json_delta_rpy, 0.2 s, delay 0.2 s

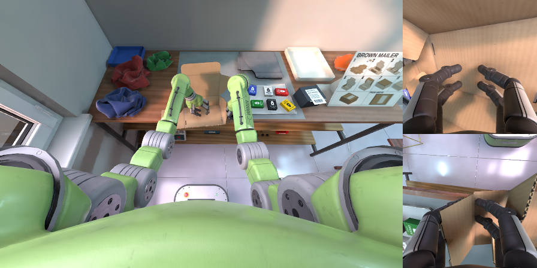R 553 -202 35, 2 -17 -99, -10 98 -17, 18, tips 18 -17 147, 18 18 147, -18 17 147, -18 -18 147. L 587 -9 26, 1 -42 -91, -1 91 -42, 29, tips 19 22 146, 18 -23 147, -18 -23 147, -18 23 147. Base. Head 0 64. Camera 93 0 726, 44 0 -90, 0 -100 0

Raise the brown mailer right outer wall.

{"right": {"position": {"x": -0.2, "y": 0.5, "z": 0.7}, "rotation": {"roll": -4.2, "pitch": -0.5, "yaw": 0.0}, "thumb": {"thumb_x": 0.0, "thumb_y": 0.7, "thumb_z": -1.1}}, "left": {"grip": 0.32}}
